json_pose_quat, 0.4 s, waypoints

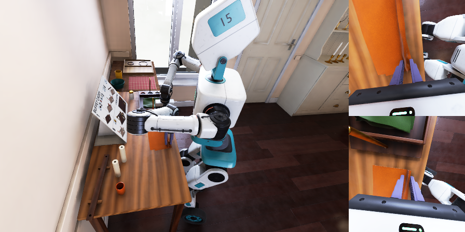R 333 -162 20, 0 0 -100, -95 -32 0, 20. L 260 48 19, 0 0 -100, -94 -33 0, 20. Base. Camera 183 759 837, 6 -77 -64, -98 -15 9
{"right": {"position": [0.333, -0.162, 0.020], "rotation": [0.000, 0.813, -0.582, 0.001], "gripper": 0.020}, "left": {"position": [0.260, 0.048, 0.019], "rotation": [0.001, -0.816, 0.579, 0.000], "gripper": 0.020}, "base": [0.000, 0.000, 0.000]}

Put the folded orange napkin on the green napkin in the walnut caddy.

{"right": {"position": [0.310, -0.171, 0.035], "rotation": [0.001, 0.813, -0.582, 0.000]}, "left": {"position": [0.237, 0.039, 0.034], "rotation": [0.000, -0.819, 0.574, 0.001]}}
